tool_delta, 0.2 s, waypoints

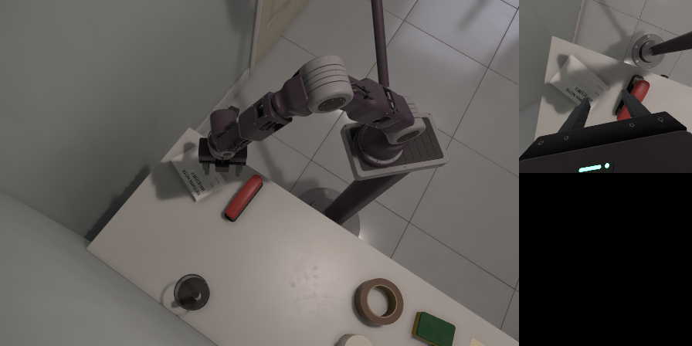R -9 940 361, -1 100 0, 100 1 -2, 69. Camera 1844, 9 93 35, 100 -9 0

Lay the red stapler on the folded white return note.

R481523498499500527496
